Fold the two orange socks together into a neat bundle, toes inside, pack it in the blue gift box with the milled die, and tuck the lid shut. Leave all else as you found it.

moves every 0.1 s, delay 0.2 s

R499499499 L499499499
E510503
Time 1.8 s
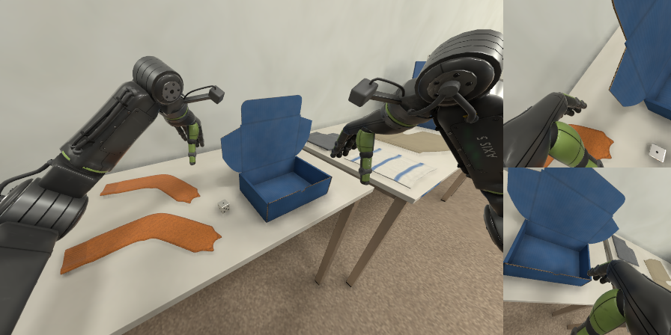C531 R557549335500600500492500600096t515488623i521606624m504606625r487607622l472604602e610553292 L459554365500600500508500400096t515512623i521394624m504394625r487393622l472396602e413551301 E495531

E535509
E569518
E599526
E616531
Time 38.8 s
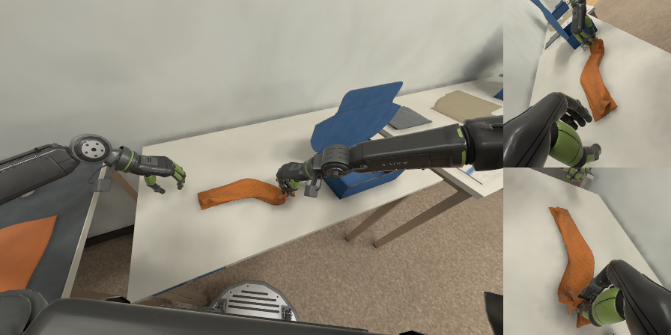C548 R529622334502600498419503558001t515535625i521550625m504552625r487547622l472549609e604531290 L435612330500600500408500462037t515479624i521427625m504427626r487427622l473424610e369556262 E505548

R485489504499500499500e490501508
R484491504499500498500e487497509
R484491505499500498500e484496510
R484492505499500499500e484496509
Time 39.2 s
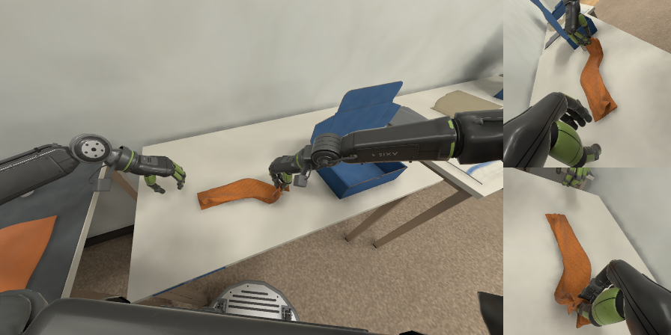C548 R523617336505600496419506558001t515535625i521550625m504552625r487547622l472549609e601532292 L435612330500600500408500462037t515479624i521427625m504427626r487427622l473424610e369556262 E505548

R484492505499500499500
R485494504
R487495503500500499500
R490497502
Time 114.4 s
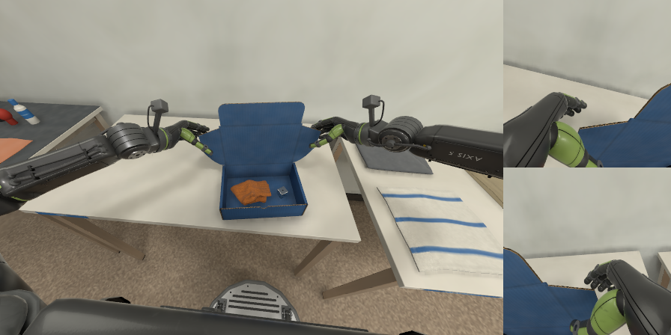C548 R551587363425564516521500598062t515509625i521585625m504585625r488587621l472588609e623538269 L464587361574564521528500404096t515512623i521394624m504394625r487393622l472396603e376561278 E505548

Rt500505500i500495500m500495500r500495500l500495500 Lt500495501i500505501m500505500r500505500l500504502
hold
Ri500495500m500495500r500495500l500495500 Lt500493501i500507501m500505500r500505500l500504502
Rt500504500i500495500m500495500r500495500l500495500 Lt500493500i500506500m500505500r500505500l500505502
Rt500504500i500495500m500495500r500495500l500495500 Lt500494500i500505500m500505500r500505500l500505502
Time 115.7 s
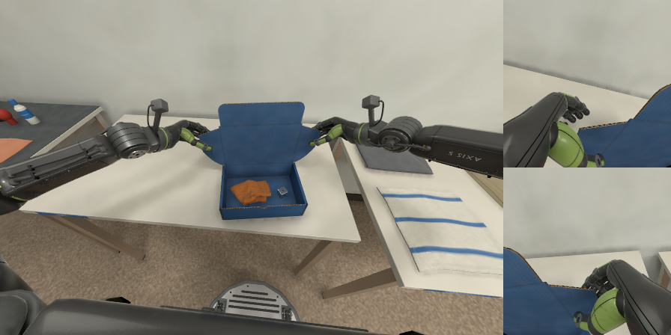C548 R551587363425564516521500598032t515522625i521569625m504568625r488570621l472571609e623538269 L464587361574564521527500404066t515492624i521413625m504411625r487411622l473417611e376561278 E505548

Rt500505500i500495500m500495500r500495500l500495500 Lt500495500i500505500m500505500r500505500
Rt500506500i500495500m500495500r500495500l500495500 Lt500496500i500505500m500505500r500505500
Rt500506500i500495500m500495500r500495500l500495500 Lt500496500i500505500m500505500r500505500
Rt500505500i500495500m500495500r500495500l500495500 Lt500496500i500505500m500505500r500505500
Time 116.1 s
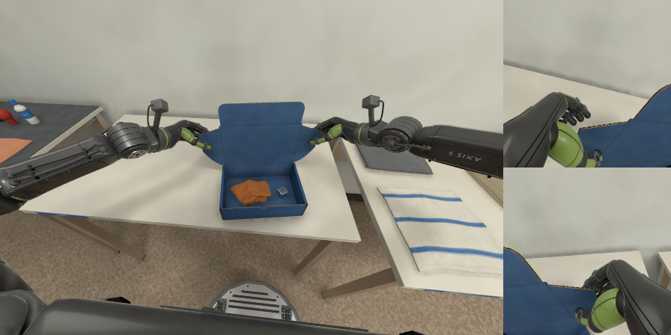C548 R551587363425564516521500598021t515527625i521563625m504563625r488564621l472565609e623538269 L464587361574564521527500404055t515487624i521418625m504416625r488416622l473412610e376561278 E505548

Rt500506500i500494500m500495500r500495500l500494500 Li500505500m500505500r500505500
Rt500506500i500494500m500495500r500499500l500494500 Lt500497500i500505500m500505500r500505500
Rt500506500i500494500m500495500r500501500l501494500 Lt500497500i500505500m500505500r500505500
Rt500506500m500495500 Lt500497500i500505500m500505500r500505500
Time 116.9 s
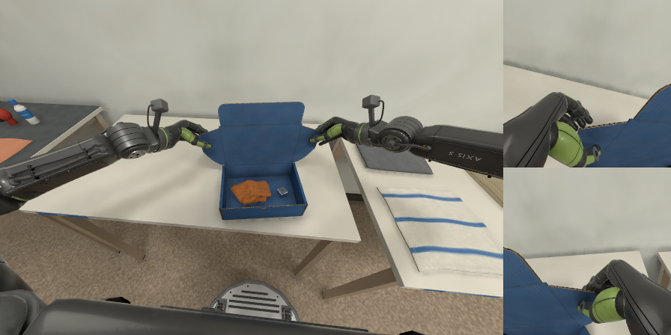C548 R551587363425564516521500598000t515538625i521552626m504554626r488559622l472552609e623538269 L464587361574564521527500404035t515481624i521432626m504429625r488430622l472410609e376561278 E505548

Ri499487495m500491496l501499500 Lt500501500i500506500m500505500r500505500
Ri499486494 Li500506500m500505500r500505500
Li500506500m500505500r500505500
Li500506500m500505500r500505500
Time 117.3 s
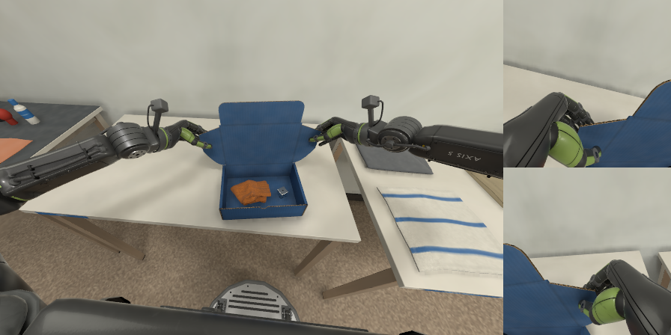C548 R551587363425564516521500598000t515540624i521552625m504554625r487558621l472550609e623538269 L464587361574564521527500404030t515483624i521438626m504436625r488436622l472410609e376561278 E505548

Li500506500m500505500r500505500
Li500506500m500505500r500505500
Li500505499m500505500r500505500
Lm500505500r500505500
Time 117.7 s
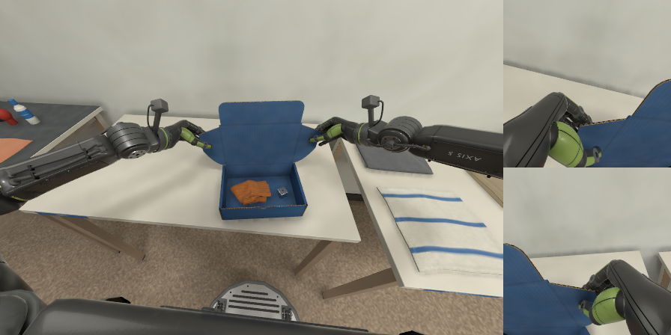C548 R551587363425564516521500598000t515540624i522551625m504554625r487557621l473550609e623538269 L464587361574564521527500404024t515483624i521445626m504442625r488442622l472410609e376561278 E505548

Lm500505500r500505500
Lt501491499i500503499m500501499
Lt501482497i499508497m500502498r500503499
Lt502474494i499512495m500504497r500504498l501501500
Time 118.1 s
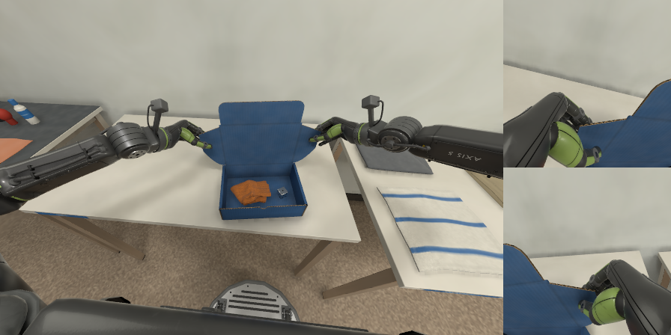C548 R551587363425564516521500598000t515540624i522551625m504554625r487557621l473550609e623538269 L464587361574564521527500404019t515483624i521450625m504448626r488448622l472410609e376561278 E505548

Lt502477494i499510496m500506498
Li499511496l500501500
Li498513494m500504499r501503499l500502501
Lt502483494m501506498
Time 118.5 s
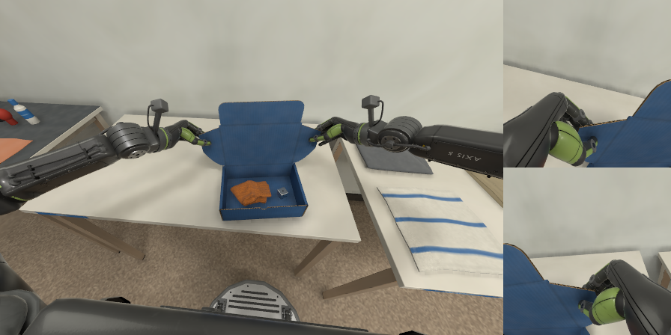C548 R551587363425564516521500598000t515540624i522551625m504554625r487557621l473550609e623538269 L464587361574564521527500404000t516467622i521455624m504452623r487450621l472411609e376561278 E505548

Lt502481493
Ll501499500
Lm500505498
hold
R500499498500501500500 L500500498500499500500
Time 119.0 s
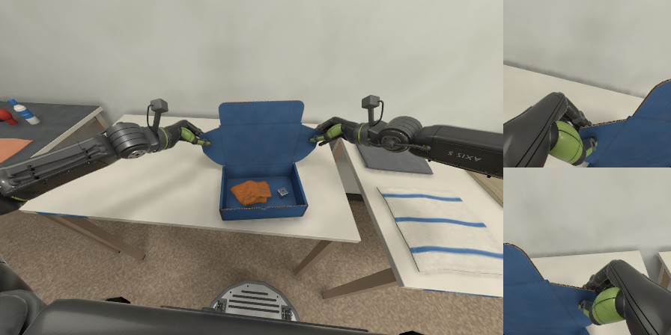C548 R551587363425564516521500598000t515540624i522551625m504554625r487557621l473550609e623538269 L464587361574564521527500404000t516467623i520455624m505453624r488450621l472412610e376561278 E505548

R500499496500503500500 L501500497500497500500
R500499494500506500500 L501499496500494500500
R499498493500508500500t504523490m501491495r500497499 L500499495500492500500
R499498493500509500500 L500499494500491500500
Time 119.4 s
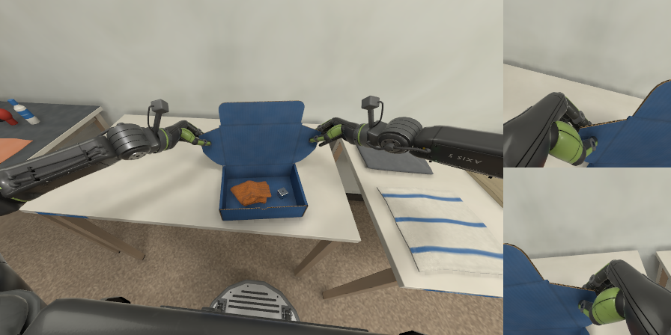C548 R551587362426564518524500597000t515540624i522551625m504554625r487557621l473550609e623538268 L464587360573564523530500405000t516467623i520455624m505453624r488451621l473412610e376561278 E505548

R499498493500510501500 L500499494500490500500
R499498493500510501500 L501498494500490500500m500506497
R499499493500510500500 L502498494500490500500
R499499493500510500500 L502498494500490500500
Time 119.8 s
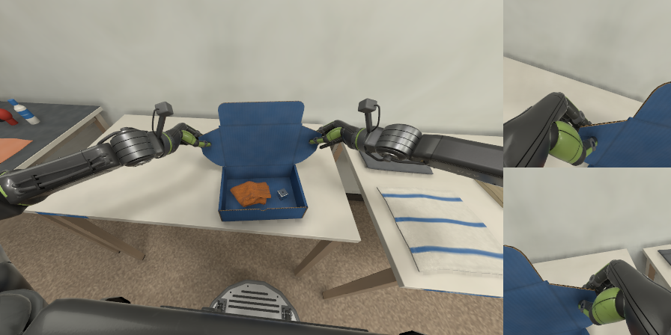C548 R551587360428564528537500593000t515540624i522551625m504554625r487557621l473550609e625543266 L464587358569564533543500410000t515467623i520455624m505453624r488450622l473412610e376563279 E505548

R498499493500510500500 L502499494500491500500
R497498493500510500500 L503499493500491500500
R496498492500509501500 L503498493499490500500
R495498492500509501500 L505498493499490500500
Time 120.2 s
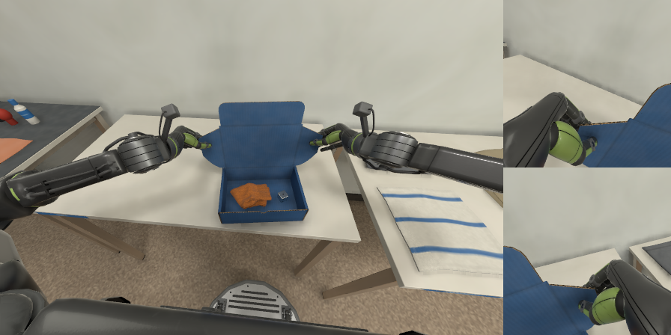C548 R551587358434564539550500587000t515540624i522551625m504554625r487558621l473550609e626546265 L464586357564564543555500417000t515467623i520455624m504453625r488449622l473412610e378565282 E505548

R494499492499509500500 L506499494500490500500e511505516
R492499493499509500500 L507499494500491500500t504481494m501507496e513504517
R491499493500508500500 L507499494500492500500
R491500493500507501500 L507499494500494499500
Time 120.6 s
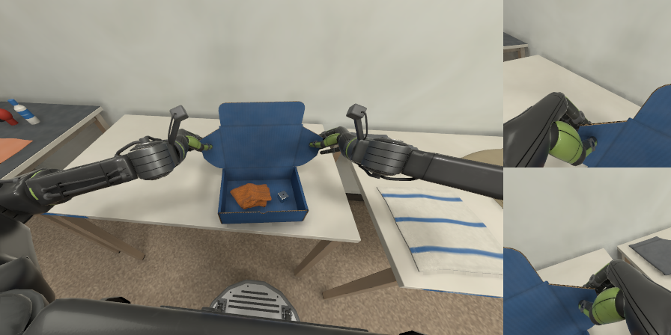C548 R550586355440564547562500579000t515540624i522551625m504554625r487557621l473550609e625548267 L465586355557564551567500426000t515467623i520455624m504453625r488450622l473412610e382567287 E505548

R493500494500505501500 L506499495500495499500
R494500496500503500500 L505499497500497500500
L504499498500499500500
Lt503482493i499515493m501507496r500501500
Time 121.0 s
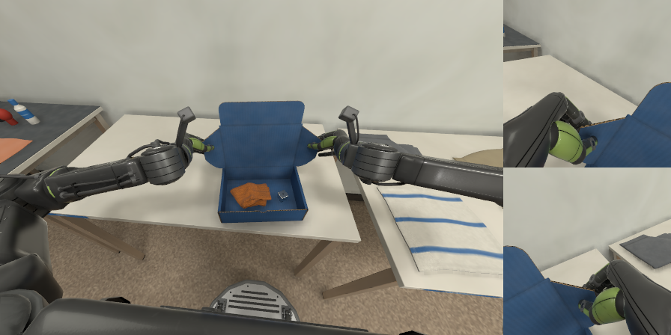C548 R549586353445564554570500572000t515540624i522552625m504553625r487555621l473550609e623548271 L466586353552564557574500433000t515467623i520454624m504453624r488451621l473412610e387569292 E505548

hold
hold
hold
R495499497499500500500 L504500500
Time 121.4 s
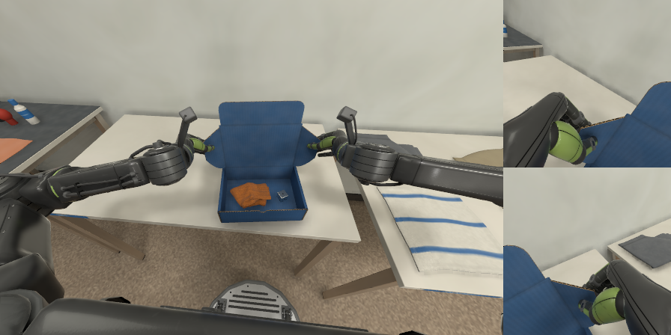C548 R548586353445564554570500571000t515540624i522552625m504553625r487555621l473550609e622548272 L466586353551564557574500433000t515467623i520455624m504453624r488452621l473412610e388569293 E505548

R494499496499501500500 L505500501500500500500
R494499495500502500500t505522490i498484493m501491495r501499500 L506500503i499514493r500502499
R494500495500504500500 L507500504
R493500496500504500500 L507500505500500500500
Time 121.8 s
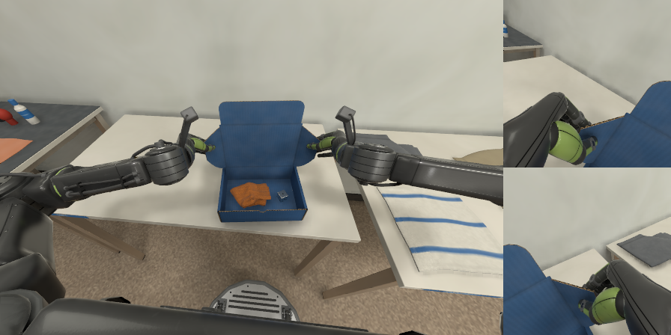C548 R548586353447564555572500569000t516541624i522553626m504553624r487555620l473550609e622548273 L467586353551564558575500434000t516467623i520454624m504454624r488452621l473412610e388570293 E505548

R493500496500504500500t501522490i492483492m500493497r500499500 L507500505
R494500497500504500500i491482491 L506500505500500500500
R494499498499504500500 L505500505
R494499500499504500500i496483492m501492496 L505500505499500500500
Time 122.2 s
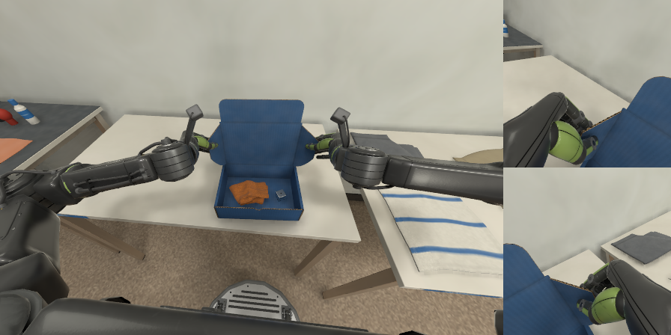C548 R547586352451564560577500563000t517540624i524552626m504553624r488554621l473550609e620548276 L468586356550564558576500435000t517467623i521454624m504455623r488454620l473412610e391570295 E505548

R493499501500504500500 L505500506
R493500501500504500500i495482491r500499500 L506500506500500500500
R493500501500504500500 L506500505
R493499500500504499500t501523490i493481491m501494497 L506500505t500481493i498516492m501503498
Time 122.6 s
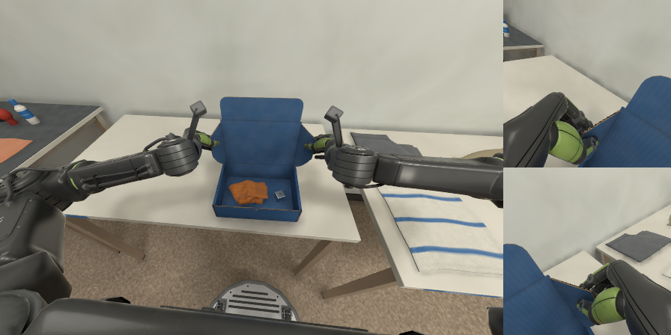C548 R546586352456564563582500557000t518539624i527551625m504552624r488553621l473550609e617548280 L469586359549564559577500436000t517467623i521454624m504456623r488454620l473412610e392571297 E505548

R493499500500504499500i498483492r500499500 L505500505
R494499501499503500500 L505501505
R495500501499503500500i499483492 L506501504
R495501501499503500500t505522490i503486494r500499500 L506501504
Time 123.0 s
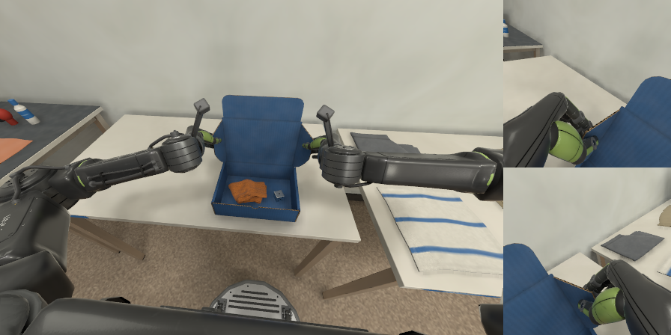C548 R545586353461563567586500551000t515540624i518553626m505552624r488552621l473550609e613548284 L470586361549564559577500436000t518467623i520454624m505456622r488454620l473412610e394571299 E505548

L505501503t499481493m500502500
R496500500500500500500t503522491i498482492
Rt502521491i497481491r500499500
Ri499482492
